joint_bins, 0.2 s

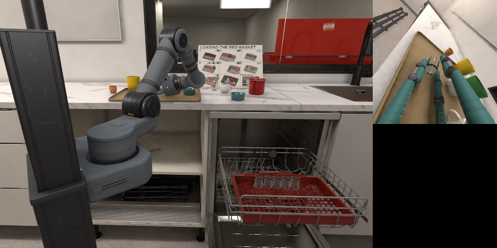R joints -30 10 34 110 35 106 -89, 360 434 738, -57 78 -25, -15 20 97, 42. Torso joints 591. Base. Camera -113 -624 958, 55 77 -33, 81 -58 0

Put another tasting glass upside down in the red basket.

129 127 123 126 126 132 132 5 128 128 128 128
